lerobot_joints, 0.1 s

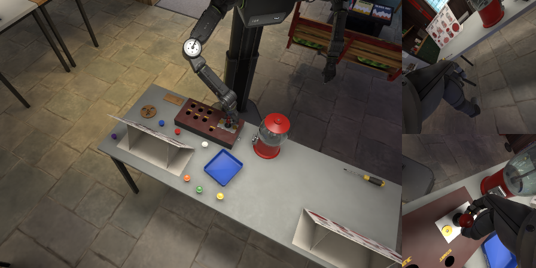R joints 53 49 -89 83 77 -49 -35, 455 -258 917, -14 -36 -92, 32 86 -39, 27, tips 10 20 104, 20 59 105, 6 60 105, -8 33 52, -17 33 47. L joints -50 65 7 114 48 -21 5, 307 374 953, 0 0 -100, -94 35 0, 33, tips 13 -8 92, 13 -70 93, 5 -37 62, -8 -34 55, -18 -33 50. Torso joints 941. Base. Camera 1244 -587 2090, -53 11 -84, 21 98 0
{"right_j1.pos": 53.5, "right_j2.pos": 49.0, "right_j3.pos": -89.4, "right_j4.pos": 83.3, "right_j5.pos": 76.6, "right_j6.pos": -48.9, "right_j7.pos": -34.7, "right_grip.pos": 34, "right_thumb_x.pos": 10.0, "right_thumb_y.pos": 20.2, "right_thumb_z.pos": 103.5, "right_index_x.pos": 20.2, "right_index_y.pos": 59.4, "right_index_z.pos": 104.8, "right_middle_x.pos": 5.6, "right_middle_y.pos": 60.5, "right_middle_z.pos": 104.8, "right_ring_x.pos": -8.1, "right_ring_y.pos": 33.4, "right_ring_z.pos": 51.5, "right_little_x.pos": -17.3, "right_little_y.pos": 33.4, "right_little_z.pos": 46.6, "left_j1.pos": -50.2, "left_j2.pos": 65.1, "left_j3.pos": 6.6, "left_j4.pos": 114.1, "left_j5.pos": 48.0, "left_j6.pos": -21.5, "left_j7.pos": 5.1, "left_grip.pos": 41, "left_thumb_x.pos": 12.6, "left_thumb_y.pos": -8.1, "left_thumb_z.pos": 92.0, "left_index_x.pos": 12.5, "left_index_y.pos": -70.4, "left_index_z.pos": 92.6, "left_middle_x.pos": 4.7, "left_middle_y.pos": -37.0, "left_middle_z.pos": 62.1, "left_ring_x.pos": -8.2, "left_ring_y.pos": -33.7, "left_ring_z.pos": 55.3, "left_little_x.pos": -18.1, "left_little_y.pos": -32.9, "left_little_z.pos": 50.3, "t1.pos": 941.3, "forward.pos": 0.0, "left.pos": 0.0, "turn_left.pos": 0.0}

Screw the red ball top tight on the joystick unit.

{"right_j1.pos": 49.5, "right_j2.pos": 51.1, "right_j3.pos": -85.2, "right_j4.pos": 88.0, "right_j5.pos": 58.8, "right_j6.pos": -48.6, "right_j7.pos": 16.6, "right_grip.pos": 13, "right_thumb_x.pos": 14.1, "right_thumb_y.pos": 32.8, "right_thumb_z.pos": 100.8, "right_index_x.pos": 18.7, "right_index_y.pos": 51.9, "right_index_z.pos": 103.1, "right_middle_x.pos": 5.1, "right_middle_y.pos": 52.8, "right_middle_z.pos": 102.8, "right_ring_x.pos": -8.1, "right_ring_y.pos": 33.4, "right_ring_z.pos": 49.5, "right_little_x.pos": -17.3, "right_little_y.pos": 33.0, "right_little_z.pos": 45.1, "left_j1.pos": -50.4, "left_j2.pos": 65.2, "left_j3.pos": 6.7, "left_j4.pos": 114.1, "left_j5.pos": 48.1, "left_j6.pos": -21.4, "left_j7.pos": 5.0, "left_grip.pos": 41, "left_thumb_x.pos": 12.4, "left_thumb_y.pos": -8.5, "left_thumb_z.pos": 91.8, "left_index_x.pos": 12.5, "left_index_y.pos": -69.6, "left_index_z.pos": 92.2, "left_middle_x.pos": 4.7, "left_middle_y.pos": -37.0, "left_middle_z.pos": 61.7, "left_ring_x.pos": -8.2, "left_ring_y.pos": -33.8, "left_ring_z.pos": 54.8, "left_little_x.pos": -18.0, "left_little_y.pos": -32.9, "left_little_z.pos": 50.3, "t1.pos": 941.3, "forward.pos": 0.1, "left.pos": -0.1, "turn_left.pos": 0.0}
